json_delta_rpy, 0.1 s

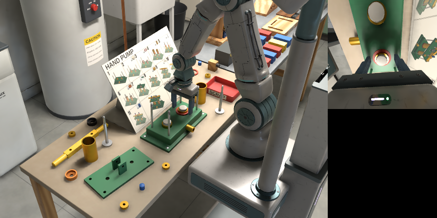R 381 -35 64, 0 0 -100, 100 4 0, 68. Base. Camera -292 920 965, 49 -62 -61, -78 -63 0

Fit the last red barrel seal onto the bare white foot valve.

{"arm": {"position": {"x": 0.2, "y": 0.0, "z": 21.7}}}
